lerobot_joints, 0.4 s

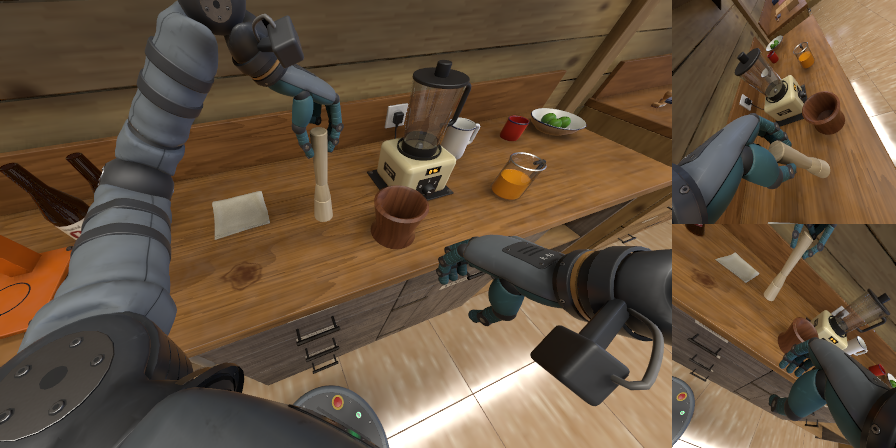R joints 103 58 -77 141 -92 71 -137, 319 -72 185, 0 0 -100, 71 71 0, 44, tips 15 18 124, 21 76 125, 4 76 125, -12 77 122, -27 79 109. L joints 81 54 -35 105 83 -103 18, 441 218 277, -1 0 -100, -90 43 1, 22, tips 15 -29 125, 23 -67 125, 6 -64 125, -10 -42 57, -21 -41 52. Torso joints 735. Camera 125 34 492, 59 28 -76, 43 -90 0
{"right_j1.pos": 102.5, "right_j2.pos": 58.5, "right_j3.pos": -77.3, "right_j4.pos": 141.4, "right_j5.pos": -92.0, "right_j6.pos": 71.0, "right_j7.pos": -137.4, "right_grip.pos": 45, "right_thumb_x.pos": 15.2, "right_thumb_y.pos": 17.7, "right_thumb_z.pos": 123.8, "right_index_x.pos": 21.0, "right_index_y.pos": 76.0, "right_index_z.pos": 125.2, "right_middle_x.pos": 4.0, "right_middle_y.pos": 76.4, "right_middle_z.pos": 125.1, "right_ring_x.pos": -12.4, "right_ring_y.pos": 77.3, "right_ring_z.pos": 121.8, "right_little_x.pos": -27.4, "right_little_y.pos": 78.8, "right_little_z.pos": 109.2, "left_j1.pos": 80.9, "left_j2.pos": 54.1, "left_j3.pos": -35.1, "left_j4.pos": 104.6, "left_j5.pos": 82.6, "left_j6.pos": -102.9, "left_j7.pos": 17.9, "left_grip.pos": 22, "left_thumb_x.pos": 15.0, "left_thumb_y.pos": -28.9, "left_thumb_z.pos": 124.7, "left_index_x.pos": 23.2, "left_index_y.pos": -66.6, "left_index_z.pos": 125.2, "left_middle_x.pos": 6.0, "left_middle_y.pos": -64.3, "left_middle_z.pos": 125.0, "left_ring_x.pos": -10.4, "left_ring_y.pos": -42.0, "left_ring_z.pos": 57.3, "left_little_x.pos": -21.4, "left_little_y.pos": -40.8, "left_little_z.pos": 52.1, "t1.pos": 734.5}

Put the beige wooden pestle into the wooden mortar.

{"right_j1.pos": 102.1, "right_j2.pos": 58.4, "right_j3.pos": -76.5, "right_j4.pos": 141.4, "right_j5.pos": -91.8, "right_j6.pos": 71.3, "right_j7.pos": -137.4, "right_grip.pos": 46, "right_thumb_x.pos": 15.3, "right_thumb_y.pos": 17.4, "right_thumb_z.pos": 123.9, "right_index_x.pos": 21.0, "right_index_y.pos": 75.9, "right_index_z.pos": 125.2, "right_middle_x.pos": 4.1, "right_middle_y.pos": 76.6, "right_middle_z.pos": 125.2, "right_ring_x.pos": -12.5, "right_ring_y.pos": 77.1, "right_ring_z.pos": 121.7, "right_little_x.pos": -27.3, "right_little_y.pos": 78.6, "right_little_z.pos": 109.3, "left_j1.pos": 93.3, "left_j2.pos": 37.2, "left_j3.pos": -45.9, "left_j4.pos": 90.1, "left_j5.pos": 75.8, "left_j6.pos": -102.2, "left_j7.pos": 21.1, "left_grip.pos": 7, "left_thumb_x.pos": 16.2, "left_thumb_y.pos": -35.8, "left_thumb_z.pos": 122.5, "left_index_x.pos": 22.5, "left_index_y.pos": -61.8, "left_index_z.pos": 124.1, "left_middle_x.pos": 6.0, "left_middle_y.pos": -61.6, "left_middle_z.pos": 124.1, "left_ring_x.pos": -10.7, "left_ring_y.pos": -42.2, "left_ring_z.pos": 57.1, "left_little_x.pos": -20.9, "left_little_y.pos": -40.8, "left_little_z.pos": 51.9, "t1.pos": 733.7}
